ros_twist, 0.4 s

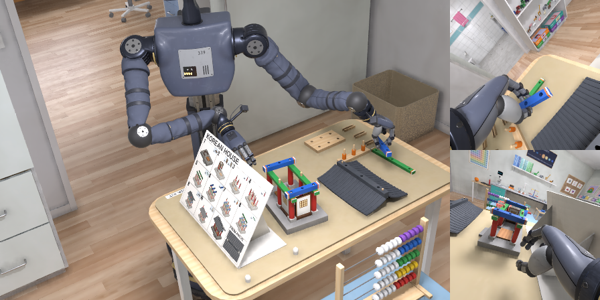R 329 171 120, 26 40 -88, 92 17 35, 31, tips 15 24 124, 24 70 126, 6 70 126, -10 40 66, -21 39 60. L 316 668 135, 0 0 -100, 19 -98 0, 13, tips 15 -32 124, 24 -60 126, 7 -60 125, -10 -42 56, -22 -42 51. Base. Camera 1990 133 1263, -84 -3 -55, 3 100 -9

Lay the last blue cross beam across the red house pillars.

right_twist: {linear: {x: 0.000, y: 0.000, z: 0.000}, angular: {x: 0.00, y: 0.00, z: 0.00}}
right_gripper: {position: 0.032}
right_thumb: {thumb_x: 0.000, thumb_y: 0.000, thumb_z: 0.000}
right_index: {index_x: 0.000, index_y: 0.000, index_z: 0.000}
right_middle: {middle_x: 0.000, middle_y: 0.000, middle_z: 0.000}
right_ring: {ring_x: 0.000, ring_y: 0.000, ring_z: 0.000}
right_little: {little_x: 0.000, little_y: 0.000, little_z: 0.000}
left_twist: {linear: {x: 0.057, y: -0.122, z: 0.074}, angular: {x: 0.00, y: 0.00, z: -0.61}}
left_gripper: {position: 0.000}
left_thumb: {thumb_x: 0.000, thumb_y: 0.000, thumb_z: 0.000}
left_index: {index_x: 0.000, index_y: 0.000, index_z: 0.000}
left_middle: {middle_x: 0.000, middle_y: 0.000, middle_z: 0.000}
left_ring: {ring_x: 0.000, ring_y: 0.000, ring_z: 0.000}
left_little: {little_x: 0.000, little_y: 0.000, little_z: 0.000}
cmd_vel: {linear: {x: 0.000, y: 0.000}, angular: {z: 0.000}}
